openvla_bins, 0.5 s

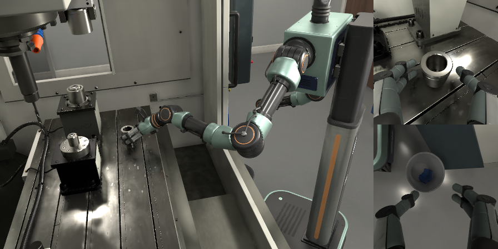R 355 74 2016, -33 80 49, -89 -44 11, 66, tips 0 -42 146, 12 40 147, -12 40 147. L -237 37 1395, -76 32 56, 35 -51 78, 79, tips 0 49 146, 12 -46 147, -12 -46 147. Camera 1693, -5 -85 -53

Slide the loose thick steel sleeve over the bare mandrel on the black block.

134 110 117 128 128 128 134 128 128 128 128 128 128 128 128 128 128 128 128 128 128 128 133 128 121 128 128 137 128 128 137 128
